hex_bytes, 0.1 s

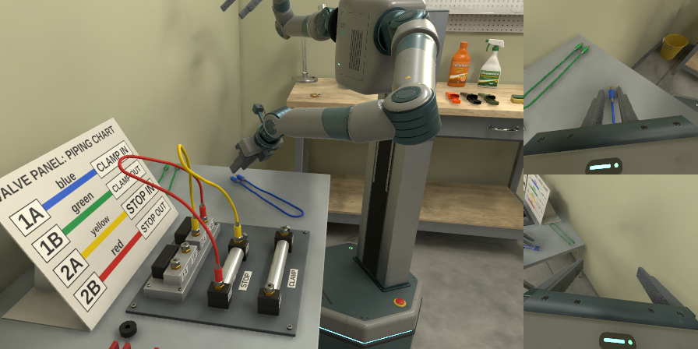R -115 66 1732, -68 64 -36, -57 -16 80, 128. L -70 489 1144, -46 71 53, 76 0 65, 28. Base. Camera 549, 0 41 91, 100 0 0

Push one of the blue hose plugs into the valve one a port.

80080080080080080000084A7E88567FA7AD7FBC71800800800
